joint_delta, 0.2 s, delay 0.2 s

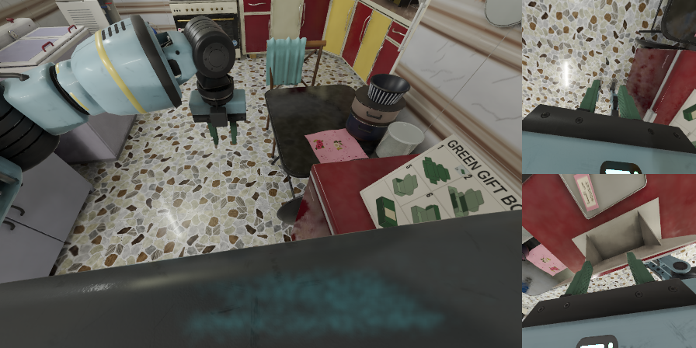R joints 90 114 -70 104 106 -98 96, 207 -613 313, 7 16 -99, -97 24 -3, 63. L joints 101 14 -84 85 87 -96 68, 478 26 273, 7 2 -100, -5 -100 -2, 34. Torso joints 512. Base. Head -8 52. Camera 94 -11 608, 61 -9 -79, -14 -99 0

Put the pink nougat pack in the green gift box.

R468447444341462558356500 B500500500
